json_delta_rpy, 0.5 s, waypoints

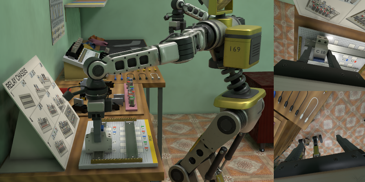R 385 -242 204, 0 0 -100, 0 -100 0, 110. L 106 757 73, 0 0 -100, 62 -79 0, 51. Base. Camera -592 1539 515, 55 -79 -28, -82 -57 -1

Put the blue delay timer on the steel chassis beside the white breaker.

{"right": {"position": {"x": 0.0, "y": 0.1, "z": -0.3}}, "left": {"position": {"x": 0.5, "y": -1.5, "z": 24.1}, "rotation": {"roll": 0.4, "pitch": -0.2, "yaw": 0.0}, "grip": 0.39}, "base": {"forward": -0.1, "left": 0.0, "turn_left": 0.0}}
